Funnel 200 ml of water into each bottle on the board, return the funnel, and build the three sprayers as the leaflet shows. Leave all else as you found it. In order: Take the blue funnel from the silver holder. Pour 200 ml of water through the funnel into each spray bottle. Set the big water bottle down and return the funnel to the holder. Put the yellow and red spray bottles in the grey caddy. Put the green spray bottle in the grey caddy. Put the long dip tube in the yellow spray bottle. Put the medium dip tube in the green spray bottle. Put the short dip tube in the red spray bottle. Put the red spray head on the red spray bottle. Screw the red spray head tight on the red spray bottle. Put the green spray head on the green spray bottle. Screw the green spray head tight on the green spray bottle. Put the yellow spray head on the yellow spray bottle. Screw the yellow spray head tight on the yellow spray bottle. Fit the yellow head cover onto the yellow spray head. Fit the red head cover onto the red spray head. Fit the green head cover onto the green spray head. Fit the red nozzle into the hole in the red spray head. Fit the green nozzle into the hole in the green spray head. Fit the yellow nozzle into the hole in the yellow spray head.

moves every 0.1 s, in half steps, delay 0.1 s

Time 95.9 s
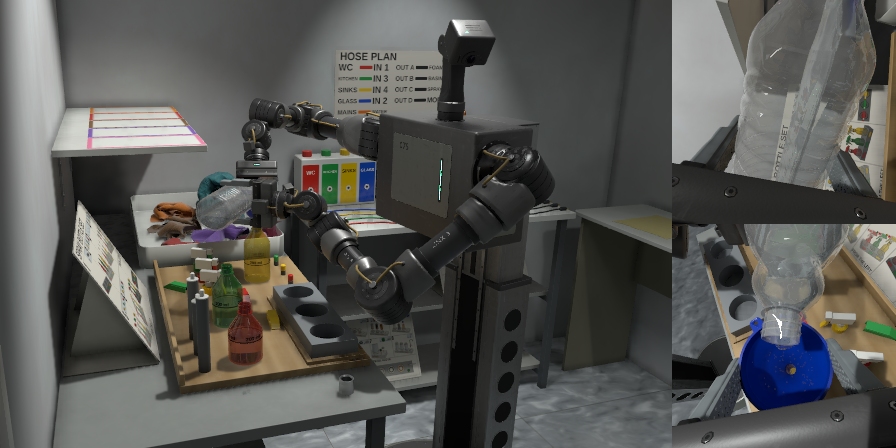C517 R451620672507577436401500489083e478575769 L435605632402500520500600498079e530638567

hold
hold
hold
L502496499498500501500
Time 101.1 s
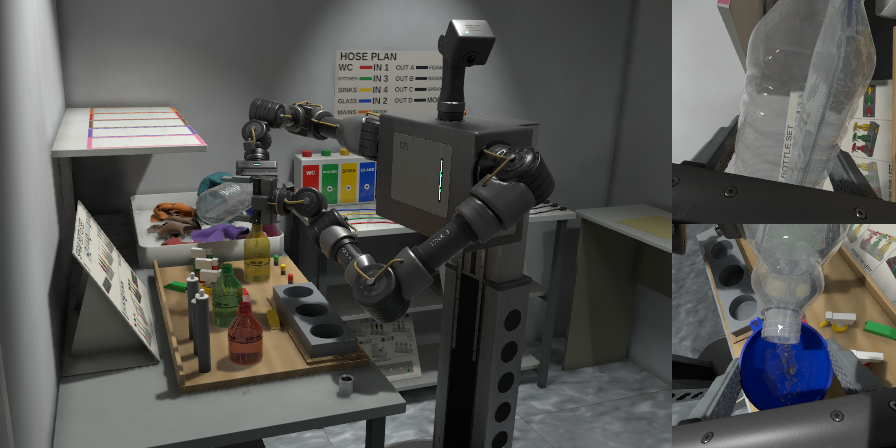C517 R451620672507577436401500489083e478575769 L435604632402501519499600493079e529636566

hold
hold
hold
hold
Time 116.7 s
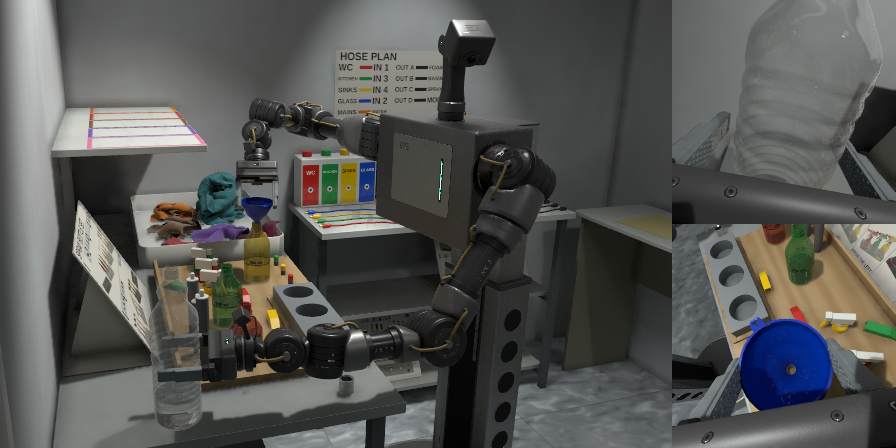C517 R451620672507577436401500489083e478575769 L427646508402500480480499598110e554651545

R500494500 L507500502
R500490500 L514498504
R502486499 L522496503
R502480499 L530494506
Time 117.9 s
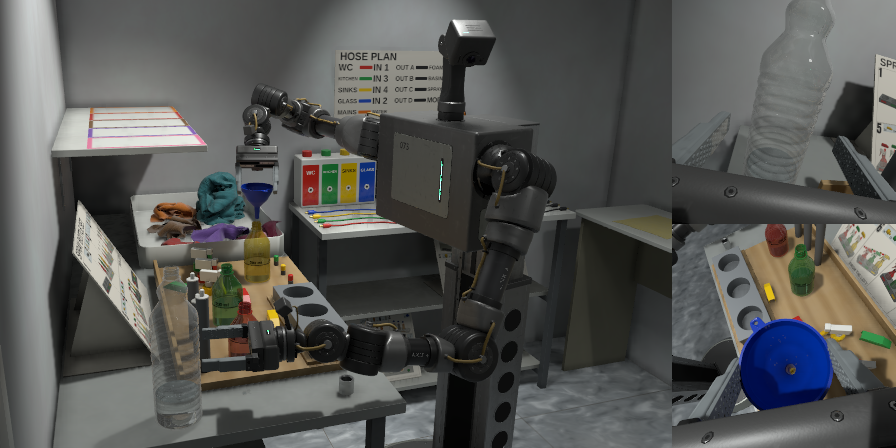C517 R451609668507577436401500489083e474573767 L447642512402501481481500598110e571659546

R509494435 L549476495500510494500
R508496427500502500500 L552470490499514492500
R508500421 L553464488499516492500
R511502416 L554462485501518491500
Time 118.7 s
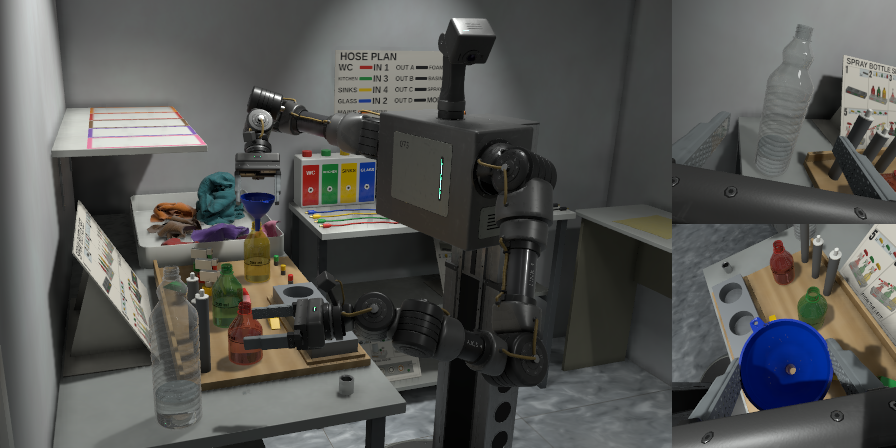C517 R456609638506577436400500491083e454567745 L468629508401513501501501600110e588652526

R526510423500504500500 L551466482499520492500
R528512424498504501500 L549472483499522492500
R528510424498504501500 L547474483499522490500
R528512424500504500500 L545476482497524491500
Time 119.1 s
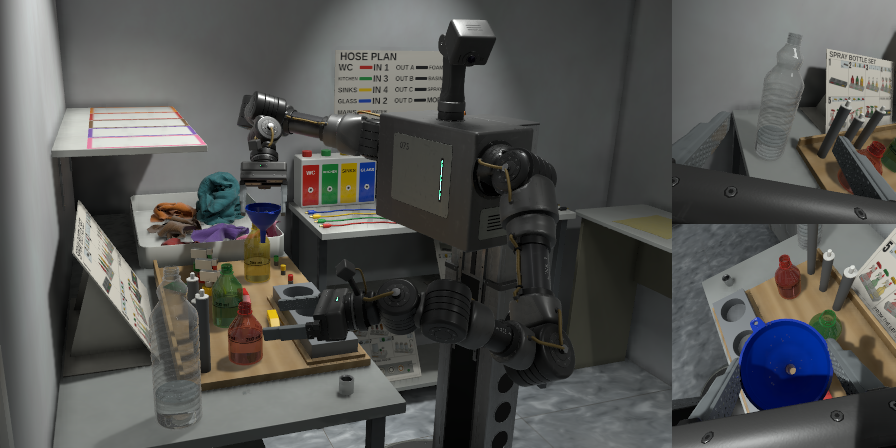C517 R461612622504577436400500494083e445565728 L478623505403519514515501599110e596643513

R528516424500504500500 L544478480497524491500
R530518424500506500500e480490401 L544478480497526492500
R535518426 L544478480499526492500
R539516429500504500500 L542480481499524492500
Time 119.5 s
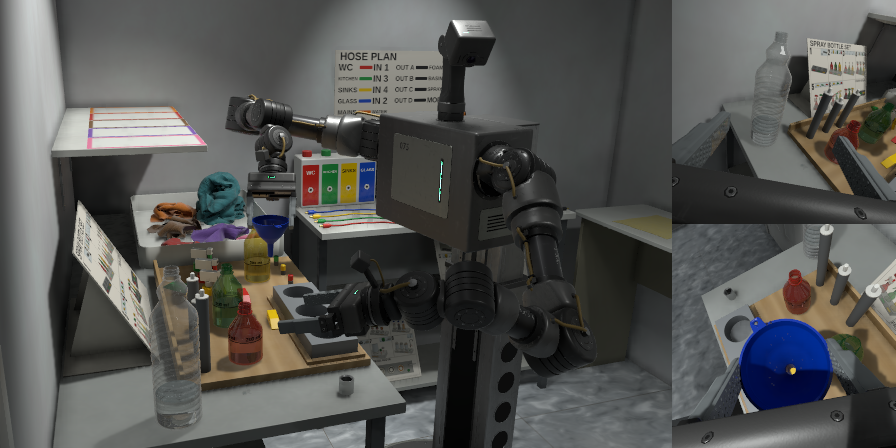C517 R467615606502577436400500497083e439564708 L487619501408525530531501595110e600632504

R539516431500504500500 L539480480497522492500
R542518432498506501500 L533486484498518494500
R544518433498506501500 L526488489498514494500e510456480
R544518433500506500500 L519492493499510496500e514462485
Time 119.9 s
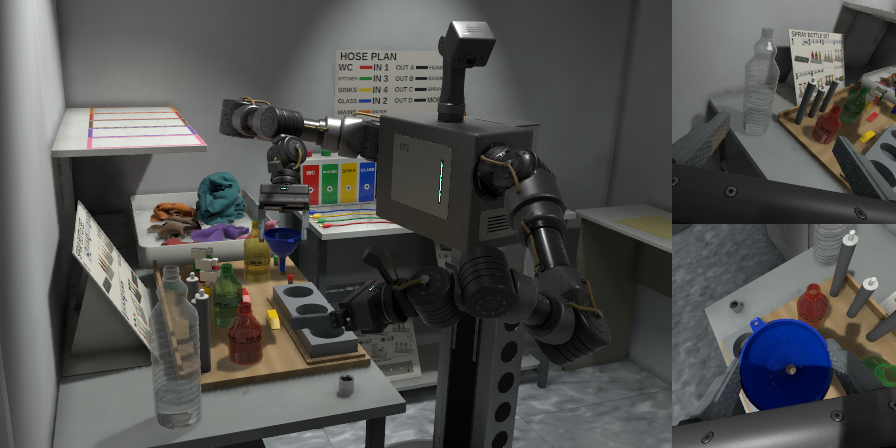C517 R476619592500577436400500500083e438564687 L495616498414530542544500590110e602622497

R544516432500504500500 L513494495499506498500e512470487
R546518433500504500500 L508498497
R546518433500506500500
R544518433
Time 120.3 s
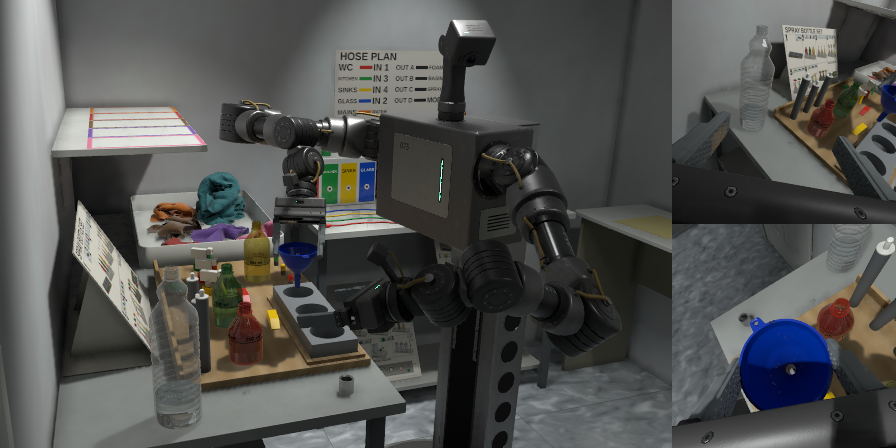C517 R485622578498577436400500504083e441564666 L497615497416531545548500588110e604616495

R544518432498506501500
R544518432
R543518430501504502500e543502417
R543520430500504500500e545504423
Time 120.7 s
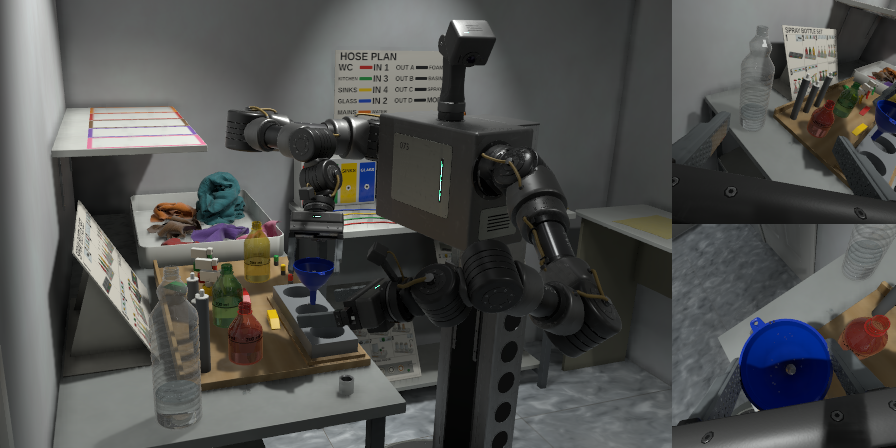C517 R494626564496577436400500507083e448565648 L497615497416531545548500588110e604616495

R542522432498504501500
R541526435
R539526435
R537528438500500500500
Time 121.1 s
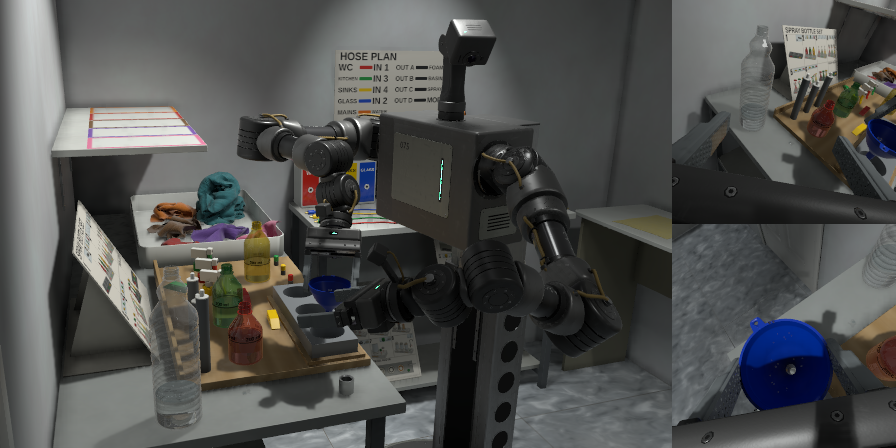C517 R502631550494577436400500509083e457567633 L497615497416531545547500588110e604616495

R533528442
R529530450 L501500502500502500500
R524532460
R517534471
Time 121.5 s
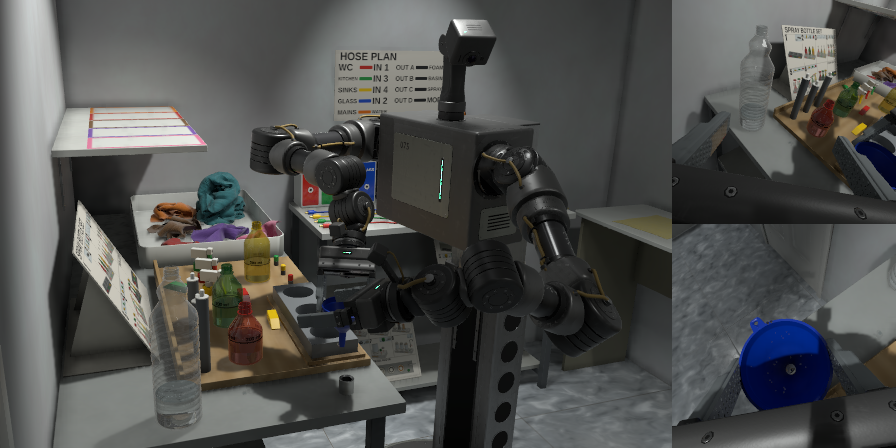C517 R509637538494577436400500509083e466573623 L497615497417531546548500588110e604616495

R510534481
R505528490 L500500500
R501524497
R500518500
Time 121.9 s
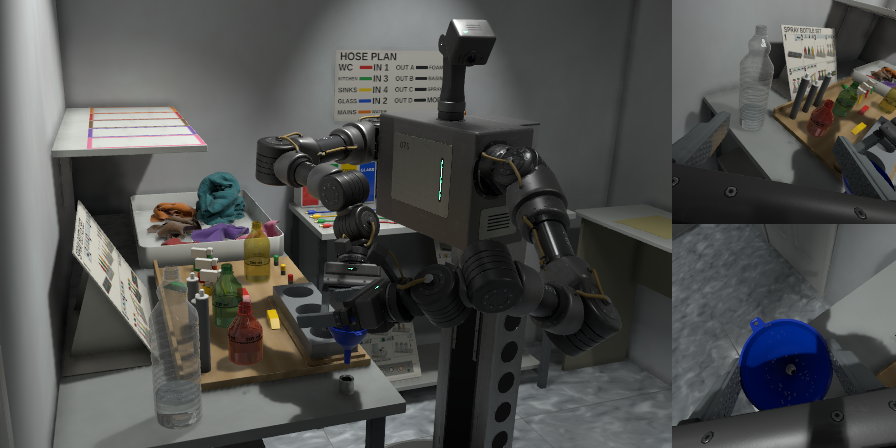C517 R511644535494577436400500509083e470578619 L497615497417531546548500588110e604615495

R501512502
hold
hold
hold
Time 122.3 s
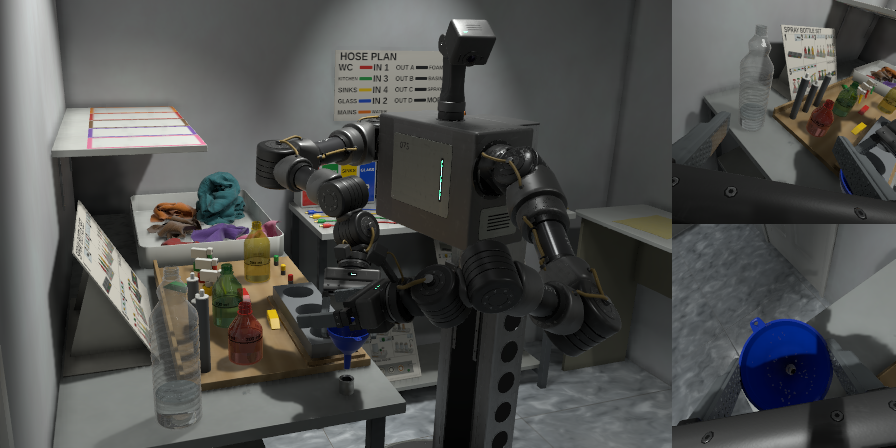C517 R511646535494577436400500509083e470580620 L497615497417531546548500588110e604615495

hold
hold
R497500499
hold
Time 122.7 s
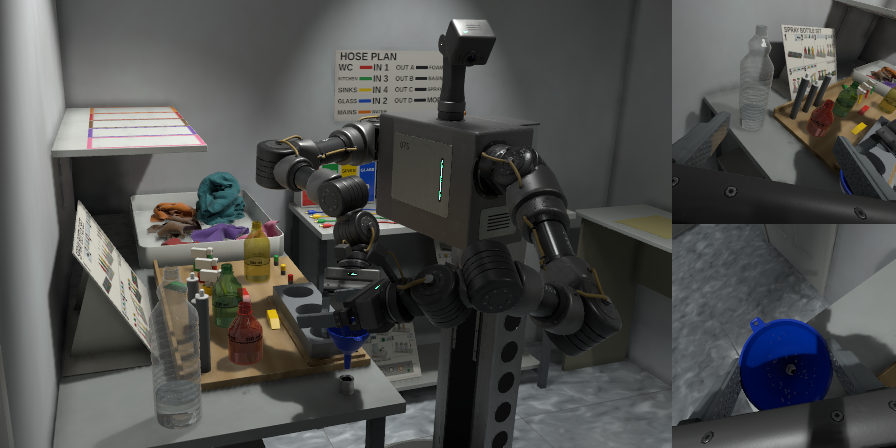C517 R511646535494577436400500509083e470580620 L497615497417531546548500588110e604615495

hold
hold
R501502502
R501508502
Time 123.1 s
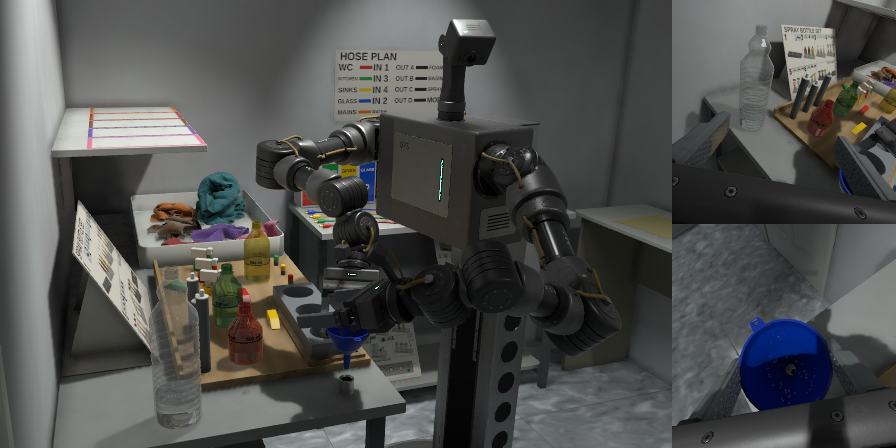C517 R511646534494577436400500509083e469580620 L497615497417531546548500588110e604615495

R501516502
R498524501
R498532501500502500500
R498536501
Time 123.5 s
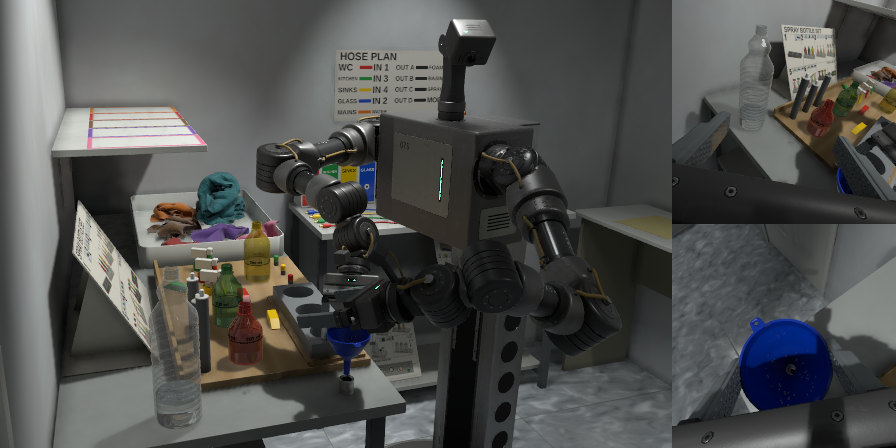C517 R511650535494577436400500509083e469582620 L497615497417531546548500588110e604615495

R500532500
R500528500
R500520500
R500514500
